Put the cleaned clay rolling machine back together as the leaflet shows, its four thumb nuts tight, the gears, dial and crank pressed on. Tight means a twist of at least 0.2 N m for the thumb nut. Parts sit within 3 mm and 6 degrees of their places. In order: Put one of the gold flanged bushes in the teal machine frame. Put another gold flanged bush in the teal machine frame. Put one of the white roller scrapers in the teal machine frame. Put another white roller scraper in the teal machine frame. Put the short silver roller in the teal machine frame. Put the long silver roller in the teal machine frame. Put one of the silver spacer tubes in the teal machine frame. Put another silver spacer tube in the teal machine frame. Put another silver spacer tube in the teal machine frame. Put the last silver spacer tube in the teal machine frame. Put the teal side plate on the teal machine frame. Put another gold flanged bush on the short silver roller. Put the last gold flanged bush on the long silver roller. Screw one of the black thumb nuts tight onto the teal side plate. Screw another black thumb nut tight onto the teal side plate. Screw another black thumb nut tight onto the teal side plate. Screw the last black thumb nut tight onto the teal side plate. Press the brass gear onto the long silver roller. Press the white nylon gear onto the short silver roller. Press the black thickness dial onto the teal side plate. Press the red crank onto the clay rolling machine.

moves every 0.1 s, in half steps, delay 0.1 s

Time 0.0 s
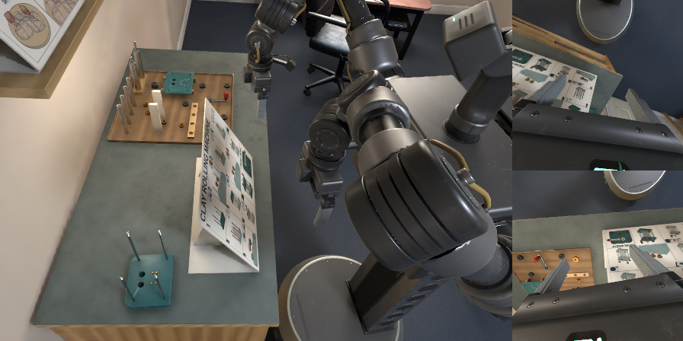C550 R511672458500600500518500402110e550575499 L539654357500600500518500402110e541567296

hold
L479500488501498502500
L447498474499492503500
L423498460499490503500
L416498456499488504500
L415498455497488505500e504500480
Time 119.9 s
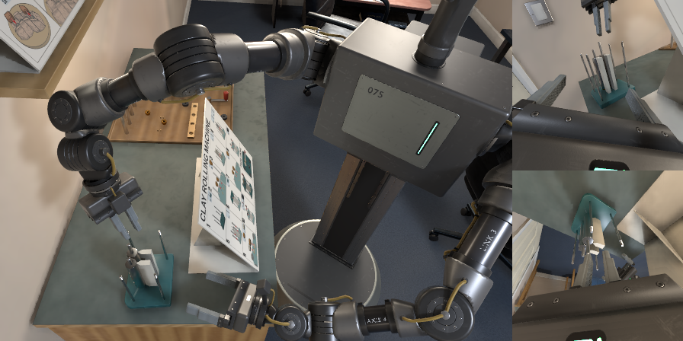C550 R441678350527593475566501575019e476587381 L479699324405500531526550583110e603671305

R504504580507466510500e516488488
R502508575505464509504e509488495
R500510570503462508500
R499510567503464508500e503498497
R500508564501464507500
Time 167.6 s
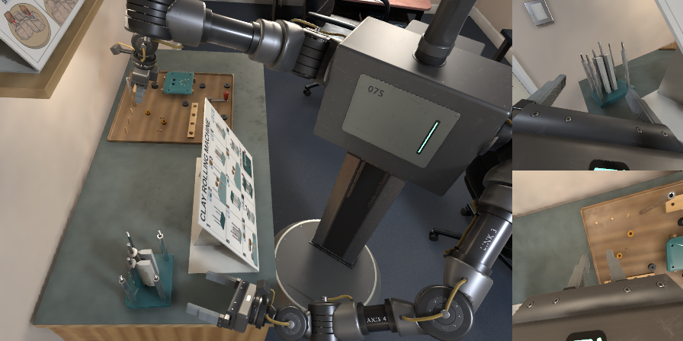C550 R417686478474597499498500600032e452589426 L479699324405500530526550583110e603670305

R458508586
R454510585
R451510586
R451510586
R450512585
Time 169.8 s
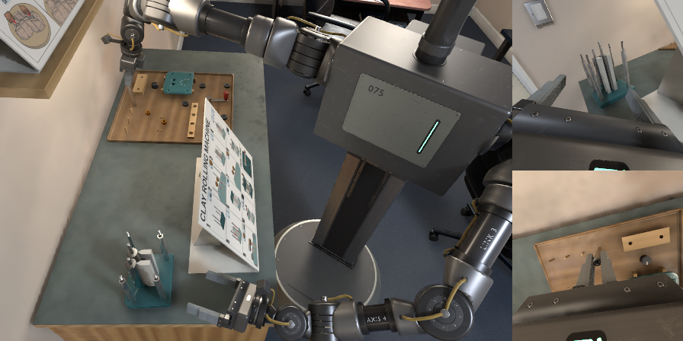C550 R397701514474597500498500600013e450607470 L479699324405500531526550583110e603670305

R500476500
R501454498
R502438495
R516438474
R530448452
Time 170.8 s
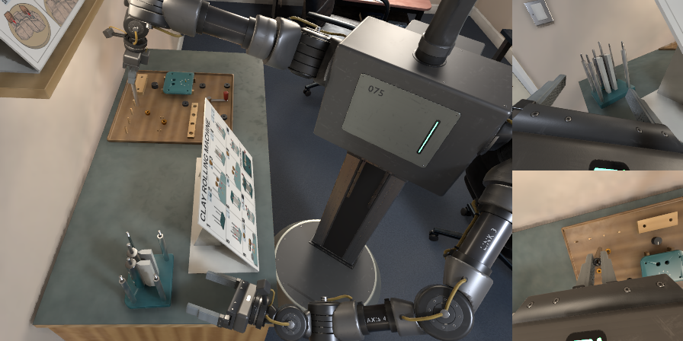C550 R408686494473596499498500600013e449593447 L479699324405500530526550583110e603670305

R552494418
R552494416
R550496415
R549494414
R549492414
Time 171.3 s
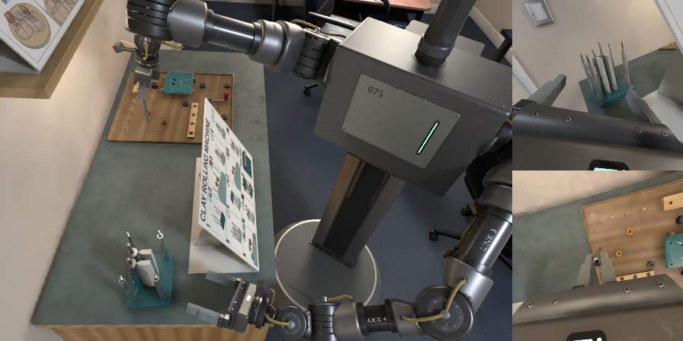C550 R421684473474596500498500600013e453588424 L479699324405500531526550583110e603670305

R545488413500498500500
R539484412
R531480411500496500500
R525476408499494497500e552474422
R516472409499492497500
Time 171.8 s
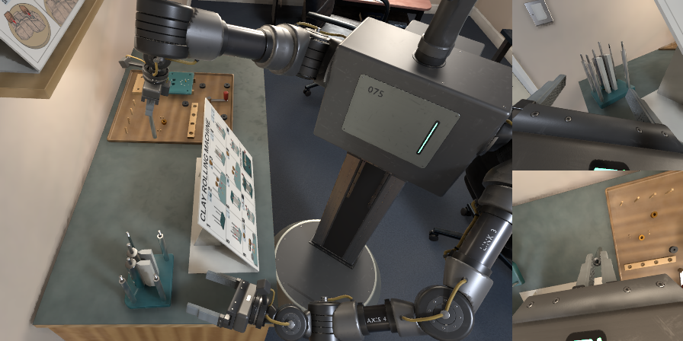C550 R431680450473596499496500600013e462584402 L479699324405500530526550583110e603670305

R510470408500492500500
R507468409500490500500
R505468410500490500500
R502466411500490500500
R502466411500490500500
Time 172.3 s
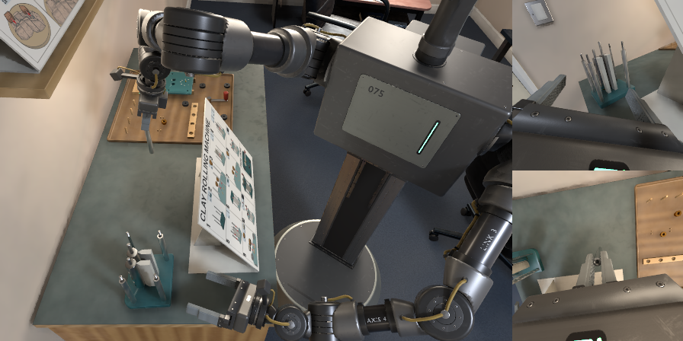C550 R433673427474597497488500599013e478579384 L479699324405500530526550583110e603670305

R503464409498490499500
R503466409498490499500e562480464
R501466409500490500500
R501466409500490500500
R504464408500490500500
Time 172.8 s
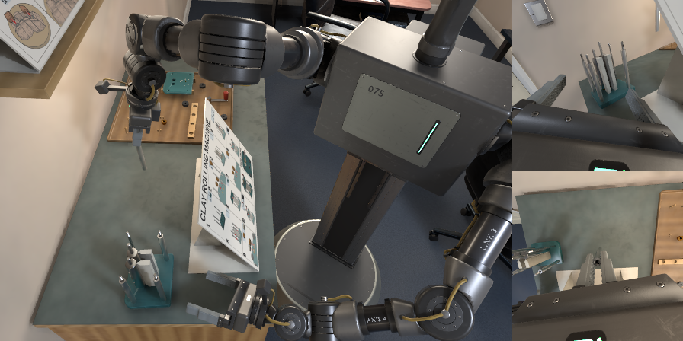C550 R434664403475597495479500598013e495575372 L479699324405500530526550583110e603670305

R505464408499490502500
R503468409499490502500
R503472409498492499500
R502480407498494499500
R501486404e529500489
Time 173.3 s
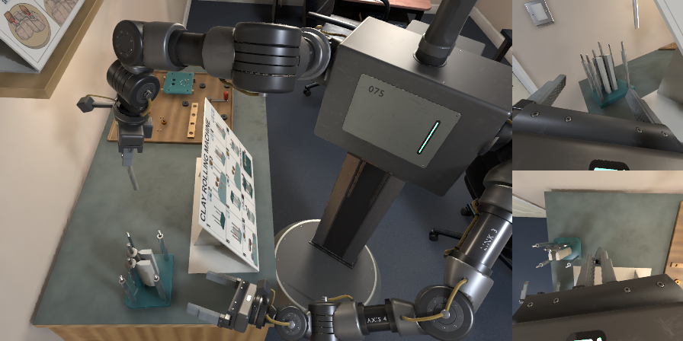C550 R435656380475597493472500596013e508574366 L479699324405500530526550583110e603670305

R500492402500498500500
R501496404
R499504417
R499512432
R498518460
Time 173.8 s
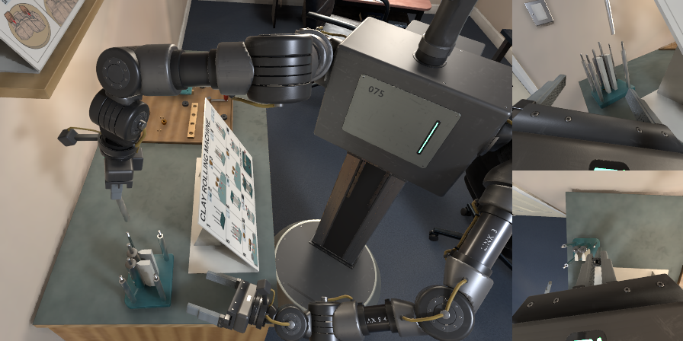C550 R435655356475597493471500596013e513576363 L479699324405500530526550583110e603670305

R500522485
R500514500
hold
hold
hold
R500500500
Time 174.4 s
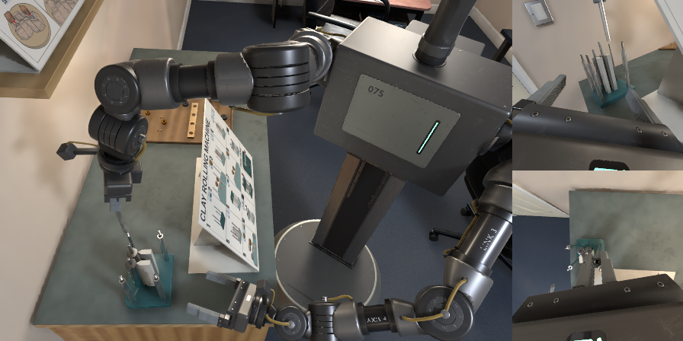C550 R435658353475597492471500596013e512579362 L479699324405500530526550583110e603670305

R498502499
R498506499
R500508500
R502508501
R502510501
R500512500
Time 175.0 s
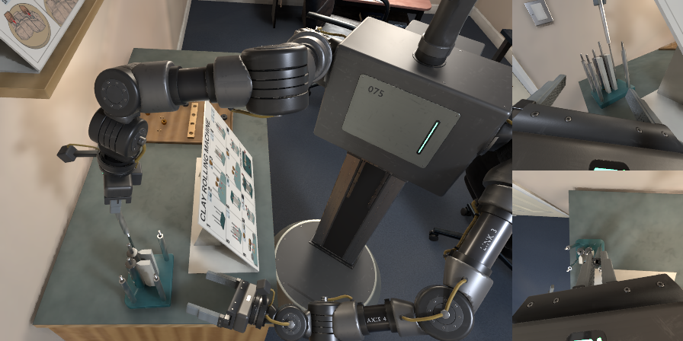C550 R435660353475597492471500596013e512580361 L479699324405500530526550583110e603670305

R500516500
R500520500
R500528500
R500536500
R502542501
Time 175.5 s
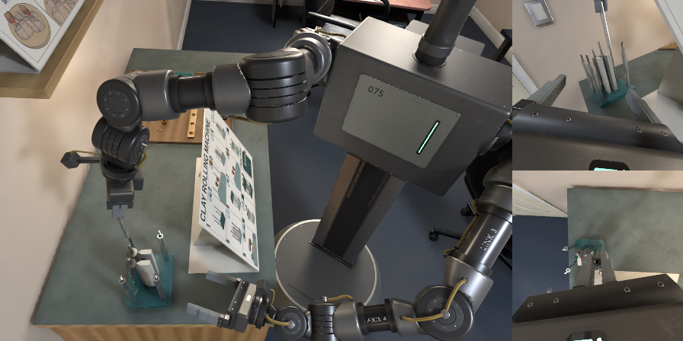C550 R434665353475597492471500596013e512583360 L479699324405500530526550583110e603670305

R502546501
R500546500
R500546500
R500546500
R500546500e493524495
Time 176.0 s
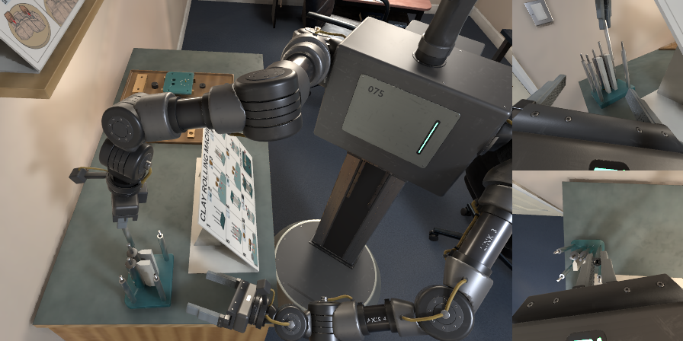C550 R435676353475597492471500596013e510590358 L479699324405500530526550583110e603670305

R500544500
R500544500
R500546500
R500548500
R499546502
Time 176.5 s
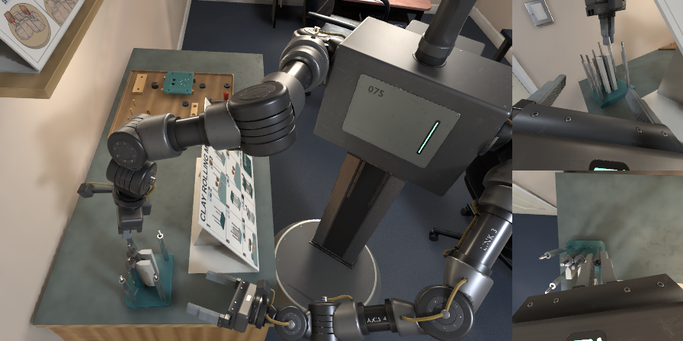C550 R435688353475597492471500596013e508597357 L479699324405500530526550583110e603670305

R499536502
R497526501
R500518500
R500512500
R500508500
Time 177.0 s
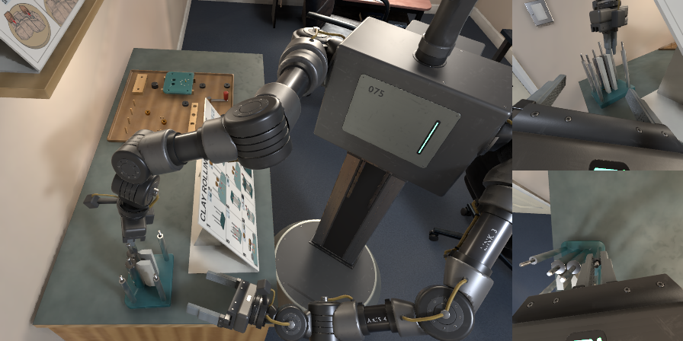C550 R435697353475597492471500596013e507603356 L479699324405500530526550583110e603670305

R500506500
hold
hold
hold
R498504499500500500515
R500504500500500500508
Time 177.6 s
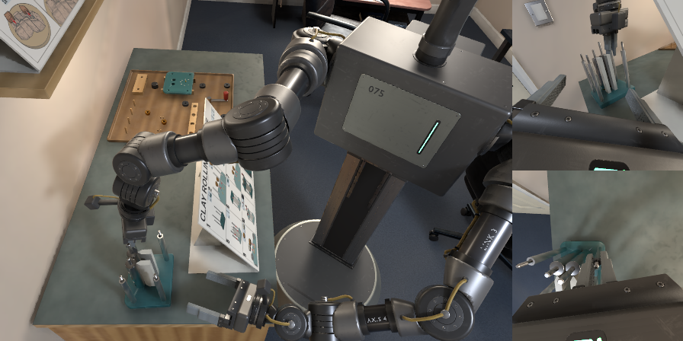C550 R435698353475597492471500596013e507604356 L479699324405500530526550583110e603670305

hold
hold
R500498500
hold
hold
